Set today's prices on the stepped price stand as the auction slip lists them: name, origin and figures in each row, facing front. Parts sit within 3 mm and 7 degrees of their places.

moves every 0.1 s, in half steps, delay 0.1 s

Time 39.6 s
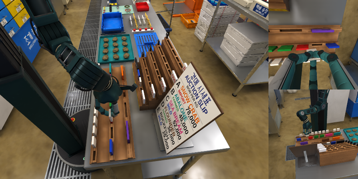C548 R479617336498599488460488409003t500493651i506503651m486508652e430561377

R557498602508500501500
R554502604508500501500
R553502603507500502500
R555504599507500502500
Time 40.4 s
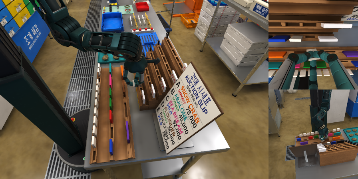C548 R503620374494600497461494408003t500493651i506503651m486508652e441559385

R531510502
hold
hold
hold
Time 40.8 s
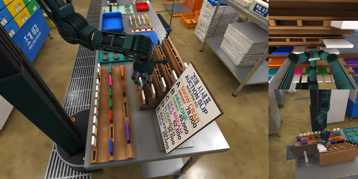C548 R509621374494600497461495408003t500493651i506503651m486508652e444557384

R502504499500502497500
R507510500500504497500
R504514499
R503514498
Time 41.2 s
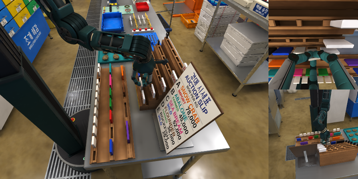C548 R510623374495600498459496409003t500493651i506503651m486508652e444557384

R500510493
R499504491
R499506498492500499500
R499510508480500497500
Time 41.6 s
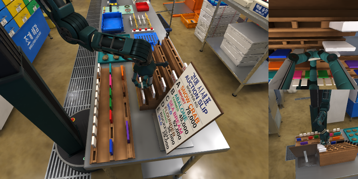C548 R510624373496600497459496409003t500493651i506503651m486508652e444557384

R499516516473500497500t500517490
R500514517473500497500
R498510511482500499500
hold
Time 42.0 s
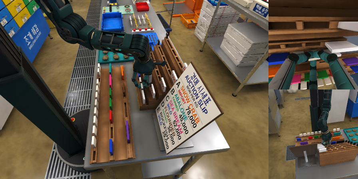C548 R510627375497598480459481411003t500494651i506503651m486508652e441559389

R500500500
hold
Rt500516490i479488484
R500500500t500510493i486492489m518489488
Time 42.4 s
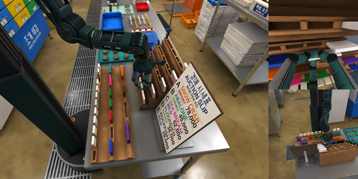C548 R509627375497598479459479411003t500494651i506503651m486508652e440560390

Rt500497498i500500497m507496496
Rt500489501i510506501m498501500
Rt500489502i511506502m497502500
Rt500489502i511507503
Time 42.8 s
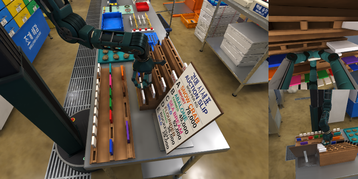C548 R509627376497598479459479411011t500487651i510506651m485509652e440560390

Ri508504502
hold
R503496500t500495501
R504480502t500497501i500500499m501500499
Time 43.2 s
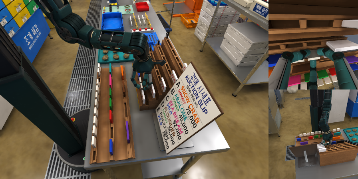C548 R509627375497598479459479411023t500482651i519511653m483510652e440560390

R504462499t500502499i494496497m505497497
R496450501503500500500t500508497i488493494m510494495
R480454503507500500500t500511496i486492493m512493494
R451480511513500498500t500504498i494496497m505497498
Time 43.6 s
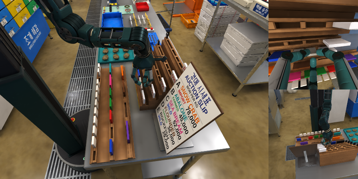C548 R509620376498598480459481411011t500485650i512507649m489506649e438560390

R427510519519498499500t500495502i505503503m494503503
R410528523523498498500t500489504i512507505m488507505
R412534525523500498500t500490503m489507504
R431538518516500498500
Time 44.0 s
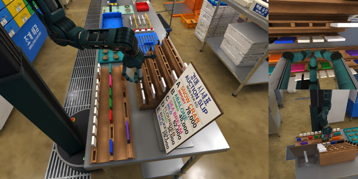C548 R494621380500600494459494409019t500481652i515509651m485508651e423564392

R458538511510500500500i503502501
R481526504
hold
hold
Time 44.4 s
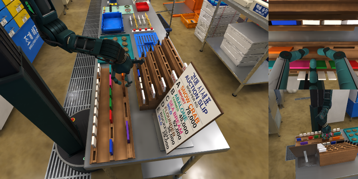C548 R486628382500600500459500409028t500477652i519511652m481511652e419565394

hold
R498514501
R498530501500498500500
R500534500
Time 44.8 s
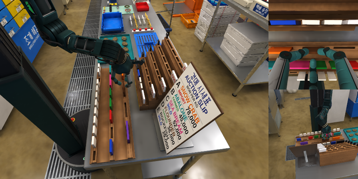C548 R485630382500600500459500409029t500477652i519511652m481511652e419565394

R502530499t500502500i498499500m502499500
R502520499t500504500i496498500m503498500
R500510500
R500504500t500504500i496498500m504498500
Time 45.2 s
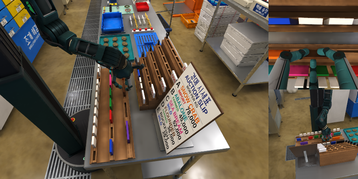C548 R486635382500600500460500408024t500480652i517510652m482510652e420565393

Rt500504500i496498500m504498500
Rt500504500i496498500
Rt500504500i496498500m504498500
Rt500504500i496498500m504498500
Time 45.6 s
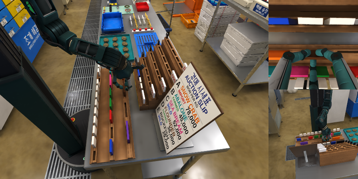C548 R486635382500600500460500408015t500484652i513508652m486508652e420565393

Rt500504500i496498500m499500500
Rt500505500i500500499
Rt500505500i501500500
Rt500505500
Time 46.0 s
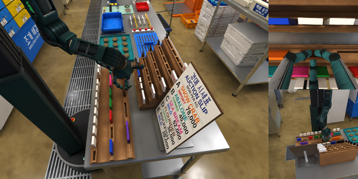C548 R486635382500600500460500408011t500489653i511506652m485509653e420565393

R500498500t500505500
R500488500t500503498i496498498m505497498
R498478501t500509494i487492492m514492492
R498482501t500515490i479488486m523487486
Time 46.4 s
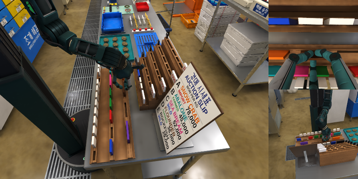C548 R486634382500600500460500408008t500492653i510506652m485509653e419565394

Rt500518489i480488486m524486484
Rt500516490
hold
hold
hold
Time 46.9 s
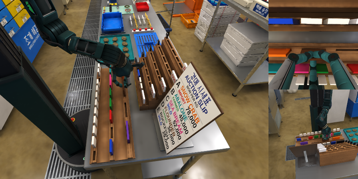C548 R486632382500600500460500408003t500494651i506504649m486508652e419565394

R499478498
R500456500
R504434512501500502500
R512422531502500503500
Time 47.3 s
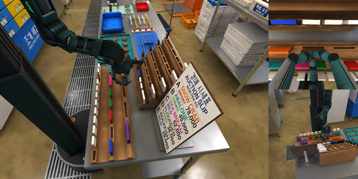C548 R486624383500600500460500408003t500494651i506504649m486508652e419565394

R527430554505500504500
R541450574506500505500
R550466590506500505500
R553472597506500505500
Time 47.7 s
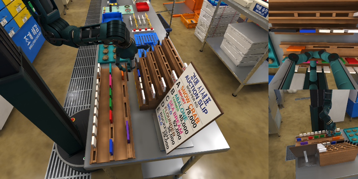C548 R493613397497600504460502408003t500494651i506503649m486508652e425564394

R553478600508500504500
R555486596508500504500
R564498577507500502500
R572508554504500502500
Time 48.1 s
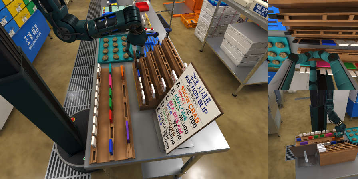C548 R505610417493599508460504408003t500494651i506503649m486508652e437561397

R563514526
R549516506
R525510497
R508502497502500499500
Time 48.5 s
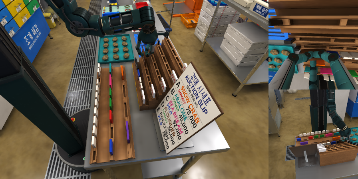C548 R516612420492599508460505408003t500494651i506503649m486508652e447557398

hold
hold
R500516500500502497500
R499528498499504498500
